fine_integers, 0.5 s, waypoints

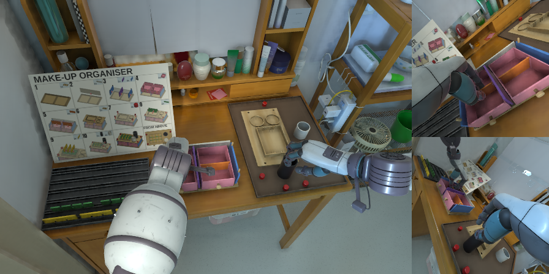R 526 -4 885, 39 8 -92, 80 47 38, 16, tips 21 40 153, 30 76 155, 6 77 154. L 691 305 809, 6 0 -100, -94 32 -6, 1, tips 21 -46 153, 30 -68 154, 6 -66 155. Base. Camera 223 442 1605, 55 -26 -79, -39 -92 4
52567,-394,88462,14279,24269,3868,1600,2116,4003,15340,2994,7631,15465,576,7656,15448,69115,30536,80946,-17968,25141,-485,62,2094,-4585,15299,3003,-6782,15407,561,-6593,15465,0,0,0

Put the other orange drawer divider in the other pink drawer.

52618,-372,88461,14279,24270,3865,1605,2114,4004,15343,2995,7627,15466,575,7653,15451,68972,30636,82091,-17967,25150,-485,1223,2096,-3905,15307,3003,-7523,15426,561,-7427,15484,3,9,-1
